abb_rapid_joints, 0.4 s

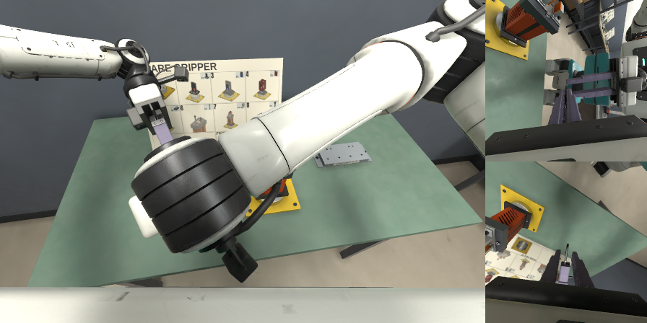R joints 96 1 -91 125 -116 89 96, 318 96 1010, 44 24 -87, -49 87 0, 28. L joints 104 30 -128 77 -16 93 145, 352 118 1016, -75 -43 -50, -44 -24 86, 4. Torso joints 400. Base. Head 0 54. Camera 143 0 1358, 58 0 -81, 0 -100 0
T_ROB_R: MoveAbsJ [95.8,0.7,-91.0,125.4,-115.6,89.1,96.2], vmax, fine, tool0;
T_ROB_R: g_MoveTo 28.5;
T_ROB_L: MoveAbsJ [103.6,29.8,-128.5,77.2,-16.1,93.4,145.5], vmax, fine, tool0;
T_ROB_L: g_MoveTo 4.4;
Set_torso [399.6];
Set_base [0.0,0.0,0.0];
Set_head [0.1,54.4];

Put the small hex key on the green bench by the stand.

T_ROB_R: MoveAbsJ [95.1,0.7,-92.0,124.9,-116.7,88.4,95.9], vmax, fine, tool0;
T_ROB_L: g_MoveTo 0.0;
Set_head [0.1,54.3];
